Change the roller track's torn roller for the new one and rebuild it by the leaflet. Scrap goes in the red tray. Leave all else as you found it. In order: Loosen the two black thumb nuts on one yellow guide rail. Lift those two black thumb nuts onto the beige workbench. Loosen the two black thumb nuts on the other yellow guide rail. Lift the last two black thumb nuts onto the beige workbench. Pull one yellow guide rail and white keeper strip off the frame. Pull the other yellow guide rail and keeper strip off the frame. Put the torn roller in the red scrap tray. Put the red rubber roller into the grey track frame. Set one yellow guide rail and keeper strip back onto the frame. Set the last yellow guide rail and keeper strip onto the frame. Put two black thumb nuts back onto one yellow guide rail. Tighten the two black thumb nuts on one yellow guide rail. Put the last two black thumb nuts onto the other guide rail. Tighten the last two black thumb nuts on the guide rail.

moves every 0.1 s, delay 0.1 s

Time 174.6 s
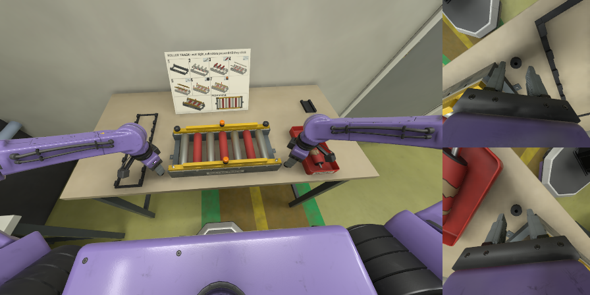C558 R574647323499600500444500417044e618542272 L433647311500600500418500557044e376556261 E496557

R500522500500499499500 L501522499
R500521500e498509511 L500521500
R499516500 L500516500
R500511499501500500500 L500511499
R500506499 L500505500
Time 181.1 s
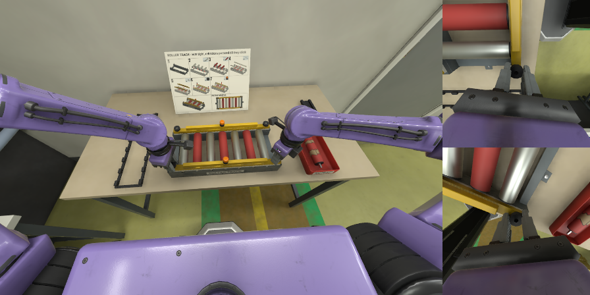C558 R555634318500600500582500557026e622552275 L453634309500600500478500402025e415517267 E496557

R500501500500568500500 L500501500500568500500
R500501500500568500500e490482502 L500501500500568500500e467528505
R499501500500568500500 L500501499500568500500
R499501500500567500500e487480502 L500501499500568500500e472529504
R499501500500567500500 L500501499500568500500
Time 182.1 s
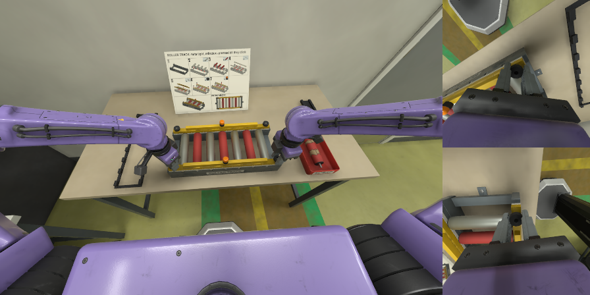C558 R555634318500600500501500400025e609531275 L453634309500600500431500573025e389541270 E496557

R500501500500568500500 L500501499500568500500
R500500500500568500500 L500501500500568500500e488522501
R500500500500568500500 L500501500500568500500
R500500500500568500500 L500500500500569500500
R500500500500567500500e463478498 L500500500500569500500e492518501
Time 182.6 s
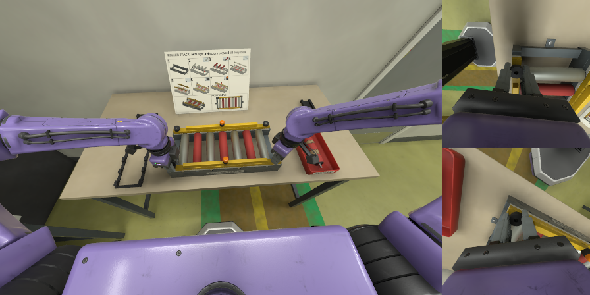C558 R555634318500600500421500439025e598522274 L453634309500600500516500599025e385548270 E496557

R500500500500567500500 L500500500500569500500
R500500500500567500500 L500500500500568500500
R500500500500568500500e462485498 L500500500500567500500e494516500
R500500500500567500500 L500500500500567500500
R500500500501567500500 L500500500500567500500
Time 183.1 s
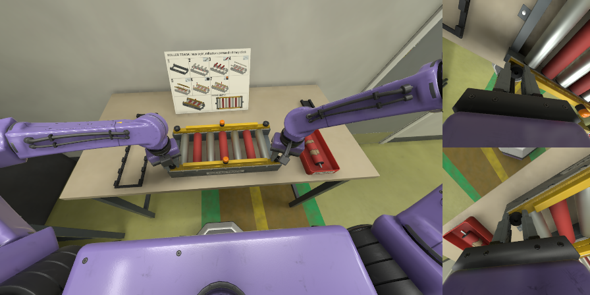C558 R555634318500600499407500537025e581513273 L453634309500600500593500536025e382555271 E496557

R499500500501567500500 L500500500500568500500e495515500
R499500500501567500500 L500500500500568500500
R499500500501567500500e467496498 L500500500500568500500
R499500500501567500500 L500500500500568500500e496517500
R499500500501568500500 L500500500500568500500
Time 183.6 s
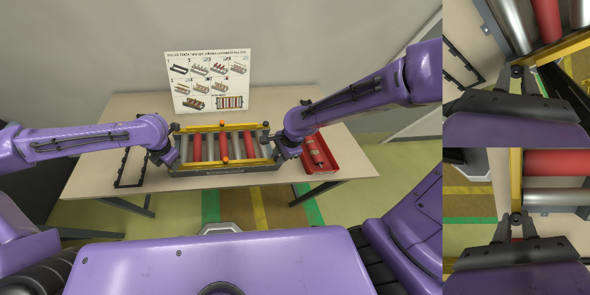C558 R555634318500600499484501599025e565510272 L453634309500600500579500438025e380561271 E496557

R499500500500564500500 L500500500500564500500
R499500500500544500500 L500500500500544500500
R499500500501522499500 L500500500500522500500
L500500500500507500500
hold
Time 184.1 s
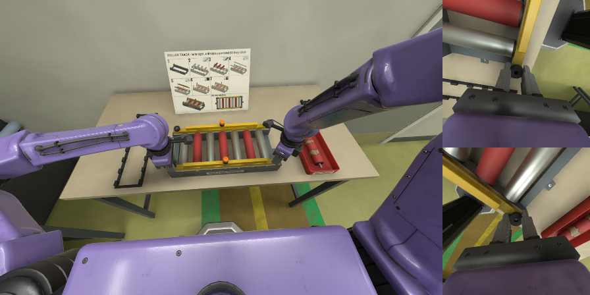C558 R555634318500600500560501580025e554510271 L453634309500600500511500401025e380566271 E496557

R499500501500499500500
hold
hold
R499500501500499500510 L500500500500500500510
hold
hold
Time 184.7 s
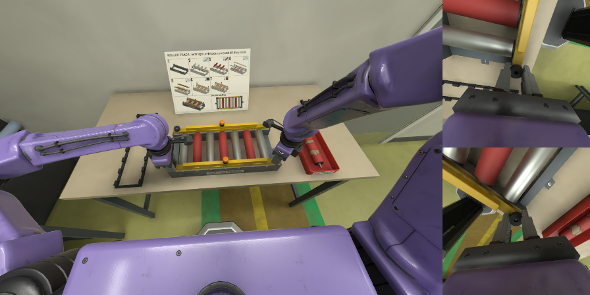C558 R555634318500600500561500579025e553510271 L453634309500600500510500400030e380566271 E496557

R500500499
R501500499500496500500 L500500500500496500500
R501500499500477500500 L500500499500477500500e499499499
R500500499500455500500 L500500500500455500500
R500500500500439500500e532499502 L500500500500440500500
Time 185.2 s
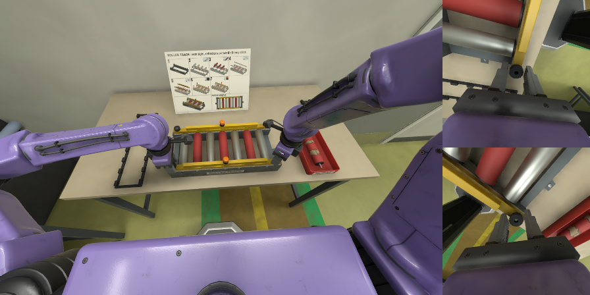C558 R555634318500600500554500584035e555510271 L453634309500600500517500402035e380566271 E496557

R500500500500434500500 L501500500500434500500
R500500500500433500500 L501499500500433500500e502489500
R501500500500433500500 L500499500500432500500
R500500500500433500500 L500500500500432500500
R500500500500433500500e539509502 L500500499500432500500e503488500
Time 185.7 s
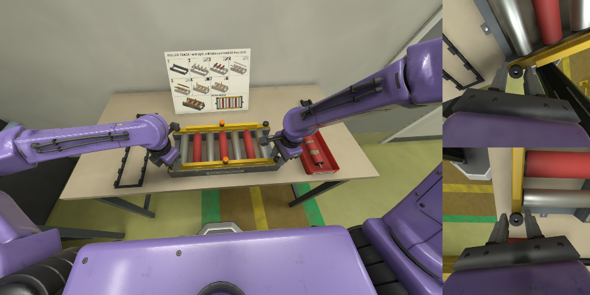C558 R555634318500600500452500588035e572510272 L453634309500600500595500468035e381560270 E496557

R500500500500433500500 L500500500500433500500
R500500500500433500500 L500500500500433500500
R500500500500433500500 L500500500500433500500e505486500
R500500500500433500500 L500500500500432500500
R500500500500433500500e541522503 L500499500500432500500e505487500
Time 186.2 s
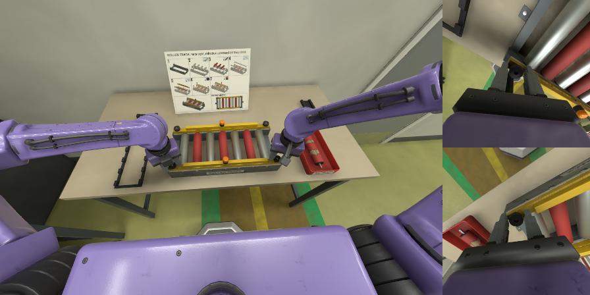C558 R555634318500600500401500514035e585515273 L453634309500600500583500556035e382555270 E496557

R500500500500433500500 L500499500499432500500
R500500500500433500500e538526502 L500500500499432500500
R500500500500433499500 L500500500500432500500
R500500500500433499500e532528501 L500500500500433500500e509483500
R500500500500433500500 L500500500500433500500
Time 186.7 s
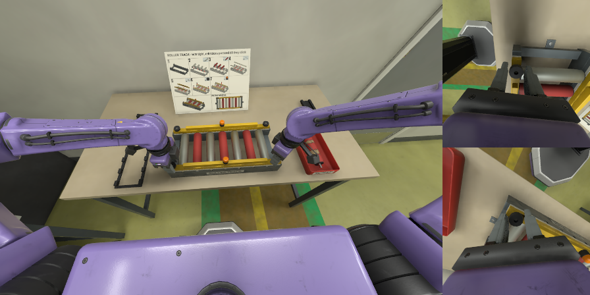C558 R555634318500600500445500416035e605527275 L453634309500600500483500599035e386547270 E496557

R500500500500432500500 L500500500499433500500e511482500
R501500500500432500500 L500499500500432500500
R500500500500432500500e521527500 L500499500500432500500e513479499
R500500500500433500500 L500500499500432500500
R500500500500433500500 L500500499499432500500e516478498
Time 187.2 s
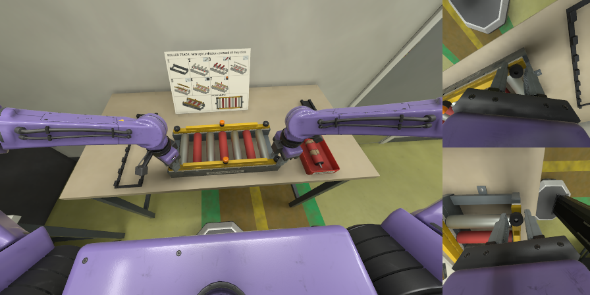C558 R555634318500600500535500406035e614537275 L453634309500600501411500546035e390539270 E496557

R500500500500433500500 L499500500500433500500
R500500500500433500500 L500499500500433500500e520477497
R500500500500433500500 L500499500500433500500
R500500500500432500500e510520499 L500500500500432500500e526476497
R500500500500432500500 L500500500500432500500
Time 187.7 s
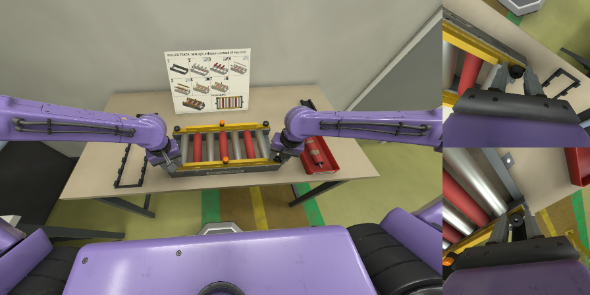C558 R555634318500600500598500481035e619546275 L453634309500600500415500448035e399529269 E496557

R500500500500432501500 L500500500500432500500e531476495
R500500500500433501500 L500499500500433500500
R500500500500433500500 L500500500500433500500
R500500500500436500500 L500500500500437500500e553474491
R500500500500455500500 L500500500500455500500
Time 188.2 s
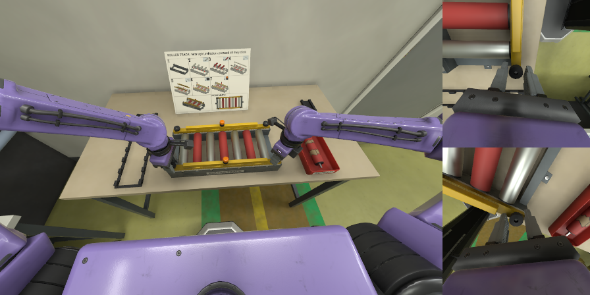C558 R555634318500600500567500574035e622553275 L453634309500600500502500400035e413518267 E496557

L499499501
R500500500500493500500
hold
hold
R499500499500501500465 L500500500500500500465
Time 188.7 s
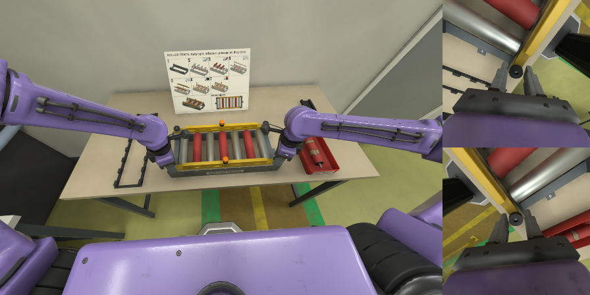C558 R555634318500600500532500595035e623555275 L453634309500600500540500408035e424513265 E496557

hold
hold
hold
R500500500500503500500 L501500500500504500500e504498500
R500500500500523500500e500499500 L501500500500523500500e500500500
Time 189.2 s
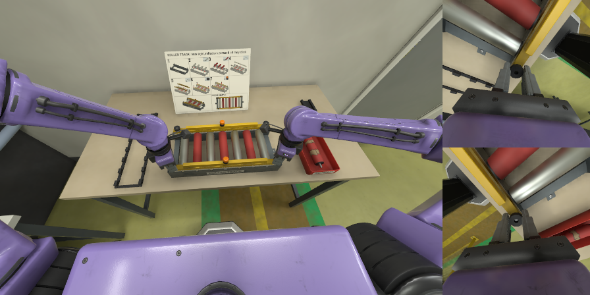C558 R555634318500600500533500594027e623555275 L453634309500600499540500408027e424513265 E496557

R500500500500545500500 L501500500500545500500
R500500500500561500500 L501500500500561500500
R500500500500566500500 L501500500500567500500e463516506
R500500499500567500500 L501500500500568499500
R500500499500567500500e495487500 L501500500500568499500e459523507
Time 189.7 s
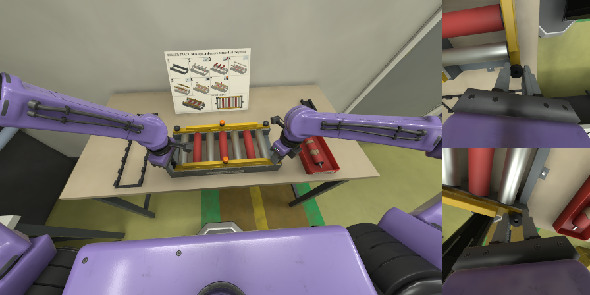C558 R555634318500600500588500548027e622552275 L453634309499600500469499405027e418516266 E496557

R500500499500568500500 L501500499500568499500
R500500499500568500500 L501500499500568499500e463526506
R499500499500568500500 L500500499500568499500
R499500499500567500500e489480501 L500500499500568499500e468529504
R499500499500567500500 L500500499500569500500e471529503
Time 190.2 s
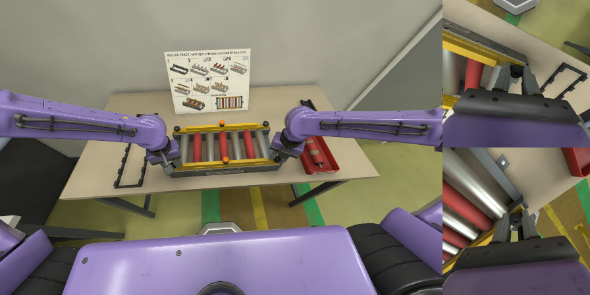C558 R555634318500600500586500450027e619545275 L453634309500600500402500478027e402526268 E496557

R499500500500568500500 L500500499499568500500
R499500500500568500500 L500500499499568500500e478528503
R499500500500568500500 L500500499499568500500
R498500500500567500500e478474501 L500500499500568500500
R498500500500568500500 L499500499500568500500
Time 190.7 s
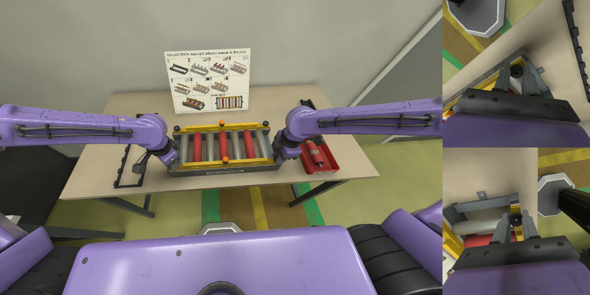C558 R555634318500600500501500400027e612535275 L453634309500600500431500573027e391537270 E496557

R498500500500568500500e472473501 L499500499499568500500e486523501
R498500500500568500500 L499500499499568500500
R499500501500568500500e467474500 L499500499500568500500
R499500501500568500500 L499500499500568500500e490519500
R499500501500568499500 L499500500500568500500
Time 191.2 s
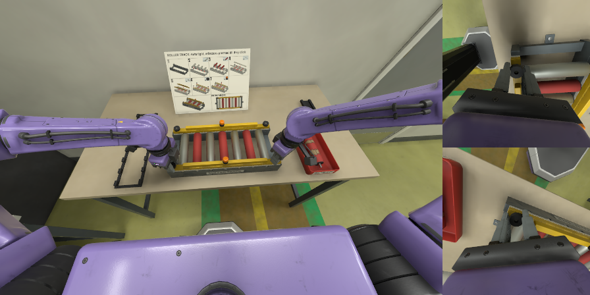C558 R555634318500600500415500448027e599523274 L453634309500600501527499596027e385547270 E496557

R499500501500567499500e461479499 L499500500500568500500e492519501
R499500501500567500500 L499500500500568500500
R500500501500568500500 L500500500500568500500
R500500501500568500500 L500500500500568500500e496515501
R500500501500568499500 L500500500500567500500
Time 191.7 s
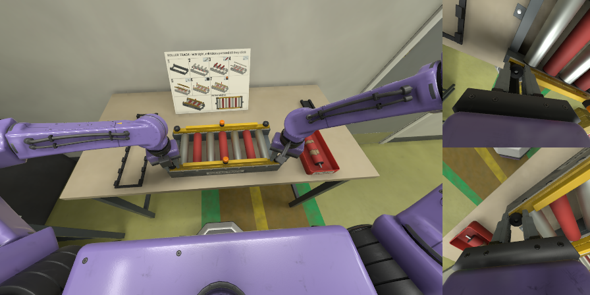C558 R555634318500600500411500546027e583514273 L453634309500600500597500526027e382554270 E496557

R500500501500567499500e463491498 L500500500500567500500
R500500501500567499500 L500500500500568500500
R500500500500568499500 L500500500500568500500e496514500
R501500500500568499500 L500500500500568500500e497518501
R501500500500568499500 L500500500500568500500
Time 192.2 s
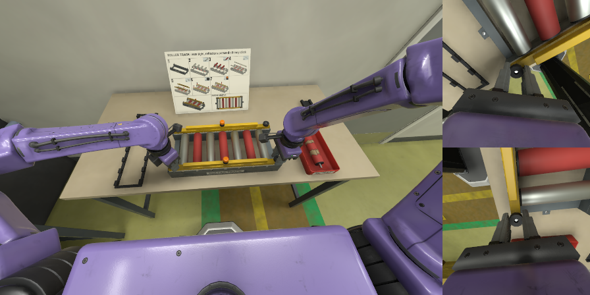C558 R555634318500600500495500600027e567510272 L453634309500600500572500430027e381560270 E496557

R501500500500563499500 L500500500500564500500e497516500
R501500500500544499500 L500500500500545500500
R501500500500522500500
hold
hold
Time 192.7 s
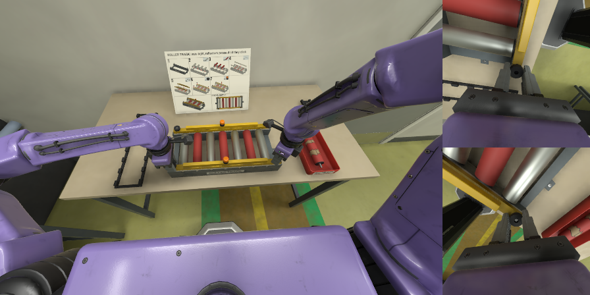C558 R555634318500600500560500580027e556509271 L453634309500600500510500400027e380566271 E496557

hold
R501500499500500500510 L501500500500500500510
R501500499500500500508 L501500500500500500508
R500500499
hold
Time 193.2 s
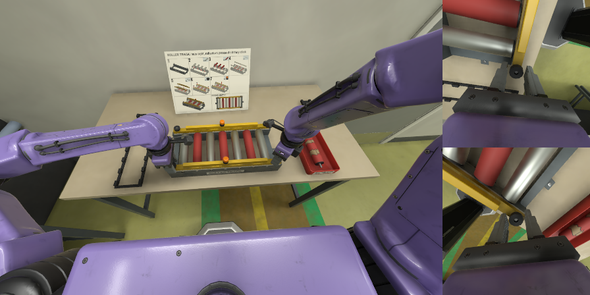C558 R555634318500600500561500579035e555509271 L453634309500600500510500400035e380566271 E496557

R499500500500495499500 L500500500500496500500
R500500500500476499500 L500500500500477500500
R500500500500455500500 L499500499500456500500
R500500500499439500500e533500504 L500500499500440500500e501491499
R500500500499434500500 L501499499500434500500
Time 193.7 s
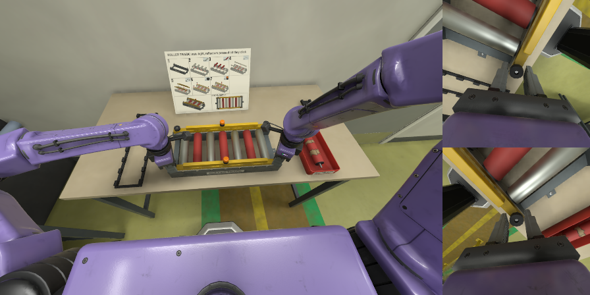C558 R555634318500600500531500595035e558509271 L453634309500600500541500409035e380564271 E496557

R500500500500433500500 L501499500500432500500
R501500500500433500500 L500500501500432500500e504489501
R500500500500433500500 L500500500500432501500
R500500500500433500500 L500500500500433501500
R500500500500433500500e540511502 L500499500500433500500e504487500
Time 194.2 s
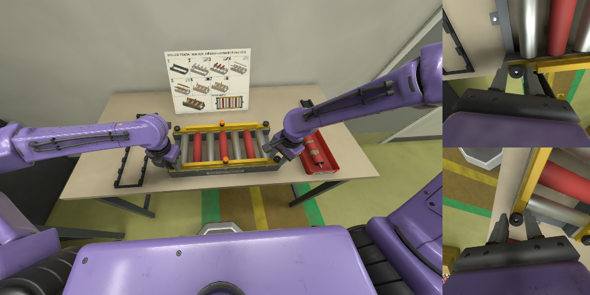C558 R555634318500600500435500576035e573511273 L453634309500600500599500488035e381559271 E496557

R500500500500433500500 L500500500500432500500
R500500500500433500500 L500500500500432500500
R500500500500433500500e541520502 L500500500500432500500e506486500
R500500500500433500500 L500500500500433500500
R501500500500433500500 L500500500500433500500
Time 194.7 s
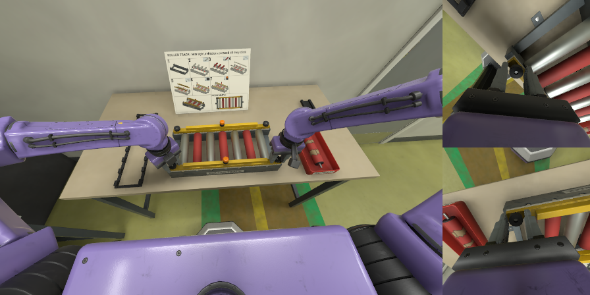C558 R555634318500600500404500473035e594519274 L453634309500600500553500585035e384552270 E496557

R500500500500433500500e536526502 L500499500500432500500e508483500
R500500500500433500500 L500499500500432500500
R500500500500433500500e531528501 L500500500499432500500e509483500
R500500500500433499500 L500500500499433500500
R500500500500433500500e525528501 L500500500500433500500e511481499
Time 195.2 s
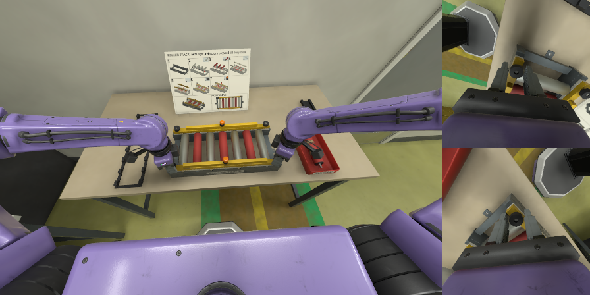C558 R555634318500600500464500407035e606528275 L453634309500600500464500593035e386545270 E496557

R500500500500432500500 L500499500500432500500
R500500500500432500500e521528500 L500500499500432500500e514479498
R500500500500432500500 L500500500500432500500
R500500500500433500500 L500500500500433500500e518477498
R500500500500433500500 L499499500500433500500
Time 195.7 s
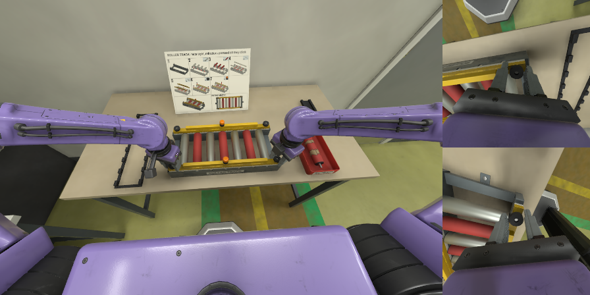C558 R555634318500600500569500428035e617542275 L453634309500600500400500506035e394534270 E496557

R500500500500433500500e512521499 L500499500500433500500e522476497
R500500500500433500500 L500500500500432500500
R500500500500433501500 L500500500500432500500e528476496
R500500500500432501500 L500500500500432500500
R500500500500432500500 L500499500500433500500e532477494
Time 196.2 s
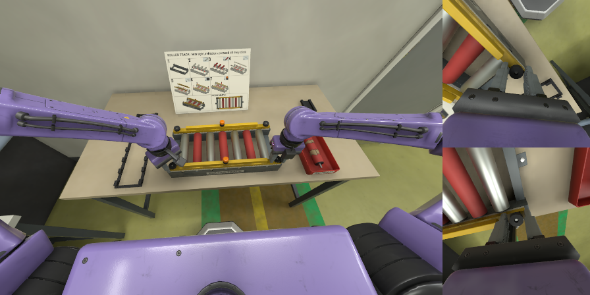C558 R555634318500600500599500512035e620549275 L453634309500600500435500424035e404525269 E496557

R500500500500432500500 L500499500500433500500
R500499500500433500500 L500500500500433500500
R500500500500436500500 L500500500500436500500e548478492
R500500500500455501500 L500500500501455500500
hold
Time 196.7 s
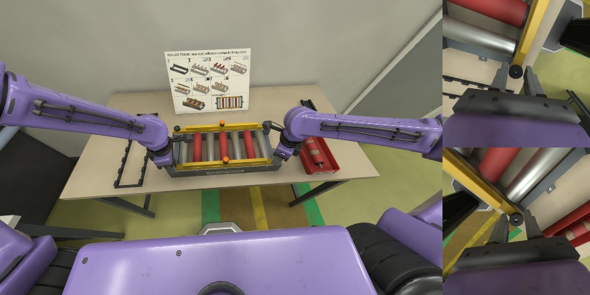C558 R555634318500600500543500590035e623554275 L453634309500600499530499404035e421515266 E496557

R500500499500493500500
hold
hold
R499500500500501500465 L500500500500500500465
R500500500
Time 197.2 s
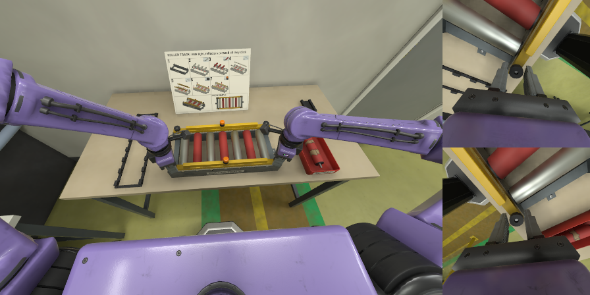C558 R555634318500600500532500595035e623555275 L453634309500600500540500408034e426513265 E496557

hold
hold
R500500500500504500500 L500500500500504500500
R500500500500523500500e500500500 L500500500500523500500
R500500500500544500500 L500500500499545500500
R500500500500560500500 L500500500499561500500
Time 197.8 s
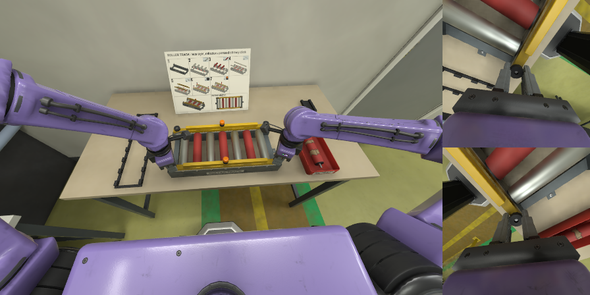C558 R555634318500600500540500592025e623555275 L453634309500600500533500406026e425513265 E496557

R500500500500566500500 L500500500500567500500e462517507
R500500500500568500500 L501500500499568499500
R500500500500568500500e495487500 L501500500499568500500e460524507
R500500500500568500500 L501500499499567500500
R500500500501567500500 L501500499500567500500e465527505
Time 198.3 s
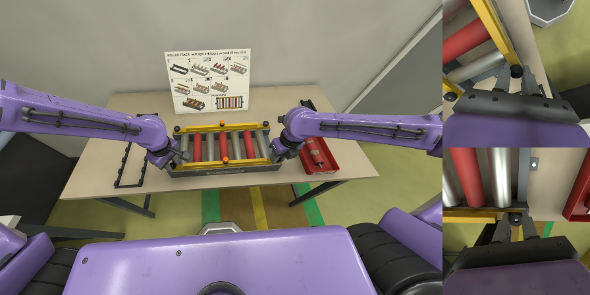C558 R555635318500600500598500519025e621550275 L453634309500600500440500420026e410521268 E496557

R499500500501567500500 L500500499499567500500
R499500500501567500500e490481501 L500500499499567500500
R499500500500568500500 L500500499499568500500
R499500500500568500500 L500500499499568500500e476527502
R499500500500568500500 L500500499500568500500
